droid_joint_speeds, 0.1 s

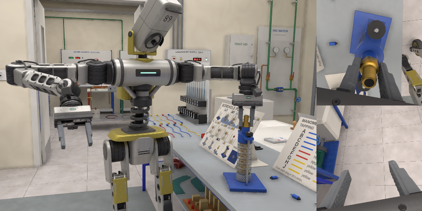R joints 76 90 -87 128 47 -48 -125, 454 -360 257, 72 1 -69, 1 -100 0, 65. L joints 87 68 -85 111 90 -93 -166, 403 309 256, 0 0 -100, -49 -87 0, 30. Torso joints 480. Base. Camera 1283 -461 476, -91 40 -13, 40 92 1

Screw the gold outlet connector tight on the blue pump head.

[0.00, 0.00, 0.00, 0.00, 0.00, 0.00, 0.00, 0.41, 0.01, -0.03, -0.01, -0.03, -0.01, -0.03, -0.01, 0.85, 0.000, 0.000, 0.000, 0.00]
